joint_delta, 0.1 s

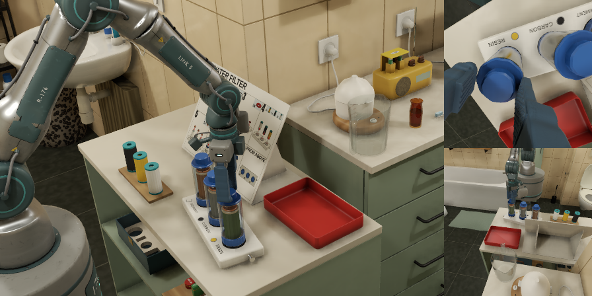R joints -17 32 111 0 37 39, 513 153 966, 0 0 -100, 37 93 0, 48. Torso joints 245. Base. Camera 394 -1164 1838, 7 86 -50, 99 -14 -10

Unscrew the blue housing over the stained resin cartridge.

R512507485501508797500 B500500500
